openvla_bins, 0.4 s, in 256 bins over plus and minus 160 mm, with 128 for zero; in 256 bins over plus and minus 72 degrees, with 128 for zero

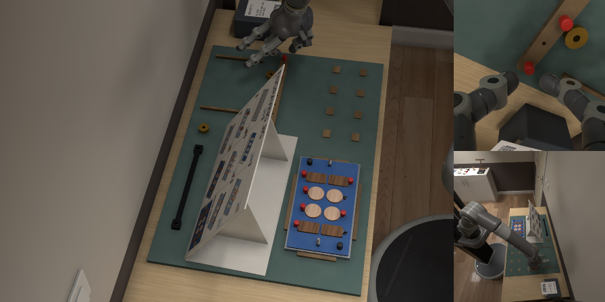R 165 -288 2024, -7 49 87, -95 25 -22, 23, tips 0 -24 176, 30 124 157, 0 22 179, -30 124 157. Base. Camera 1487, -4 -62 -78

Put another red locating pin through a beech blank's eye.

128 136 137 128 128 128 39 128 128 128 128 128 128 128 128 128 128 128 128 128 128 128
